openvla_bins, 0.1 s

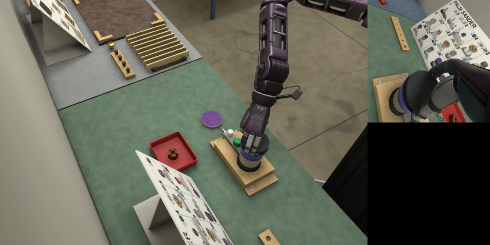R 198 51 876, 0 62 78, -42 71 -56, 71, tips 11 -3 105, 19 81 106, 4 81 105, -8 35 48, -18 35 43. Base. Camera 861, 0 -63 -78

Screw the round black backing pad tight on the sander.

128 128 128 128 152 158 180 128 128 128 128 128 128 128 128 128 128 128 128 128 128 128 128 128 128
